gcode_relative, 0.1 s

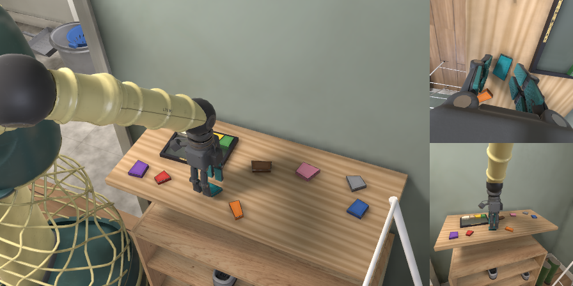R 651 -157 42, 0 0 -100, 47 88 0, 47. Base. Camera 840 -1040 1076, -12 70 -71, 99 8 -10

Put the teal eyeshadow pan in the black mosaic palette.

G91 G1 X-0.4 Y0.2 Z-5.0
